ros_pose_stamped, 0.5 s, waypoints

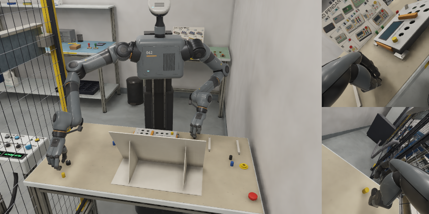R 608 -513 70, 0 0 -100, 97 -26 0, 14, tips 17 25 108, 26 67 109, 6 43 75, -13 40 66. L 329 182 28, 0 0 -100, -87 50 0, 7, tips 17 -35 124, 24 -57 125, 6 -59 125, -13 -41 63. Camera 1590 -121 863, -89 7 -45, 8 100 0
right_pose: {position: {x: 0.6080, y: -0.5131, z: 0.0704}, orientation: {x: 0.793, y: 0.610, z: 0.002, w: 0.001}}
right_gripper: {position: 0.0141}
right_thumb: {thumb_x: 0.0169, thumb_y: 0.0249, thumb_z: 0.1076}
right_index: {index_x: 0.0258, index_y: 0.0675, index_z: 0.1088}
right_middle: {middle_x: 0.0056, middle_y: 0.0435, middle_z: 0.0745}
right_ring: {ring_x: -0.0131, ring_y: 0.0405, ring_z: 0.0664}
left_pose: {position: {x: 0.3286, y: 0.1822, z: 0.0277}, orientation: {x: 0.502, y: -0.865, z: 0.001, w: 0.002}}
left_gripper: {position: 0.0065}
left_thumb: {thumb_x: 0.0171, thumb_y: -0.0353, thumb_z: 0.1238}
left_index: {index_x: 0.0244, index_y: -0.0573, index_z: 0.1248}
left_middle: {middle_x: 0.0056, middle_y: -0.0593, middle_z: 0.1252}
left_ring: {ring_x: -0.0132, ring_y: -0.0406, ring_z: 0.0631}

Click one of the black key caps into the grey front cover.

right_pose: {position: {x: 0.6081, y: -0.5132, z: 0.0703}, orientation: {x: 0.793, y: 0.610, z: 0.001, w: 0.000}}
right_gripper: {position: 0.0142}
right_thumb: {thumb_x: 0.0170, thumb_y: 0.0247, thumb_z: 0.1076}
right_index: {index_x: 0.0256, index_y: 0.0668, index_z: 0.1092}
right_middle: {middle_x: 0.0056, middle_y: 0.0436, middle_z: 0.0744}
right_ring: {ring_x: -0.0132, ring_y: 0.0405, ring_z: 0.0665}
left_pose: {position: {x: 0.3287, y: 0.1822, z: 0.0295}, orientation: {x: 0.502, y: -0.865, z: 0.001, w: 0.002}}
left_gripper: {position: 0.0000}
left_thumb: {thumb_x: 0.0184, thumb_y: -0.0500, thumb_z: 0.1192}
left_index: {index_x: 0.0234, index_y: -0.0506, index_z: 0.1222}
left_middle: {middle_x: 0.0056, middle_y: -0.0516, middle_z: 0.1221}
left_ring: {ring_x: -0.0133, ring_y: -0.0416, ring_z: 0.0576}
